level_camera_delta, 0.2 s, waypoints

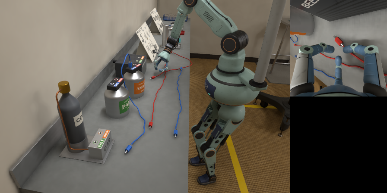R 94 638 1400, -47 75 -46, 54 66 52, 25, tips 0 -20 133, 18 10 132, -18 10 132. Base. Camera 1516, 0 53 85, 100 -1 0

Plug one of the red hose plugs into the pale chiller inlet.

R499503499500500500501t500501500i499500500m501500500
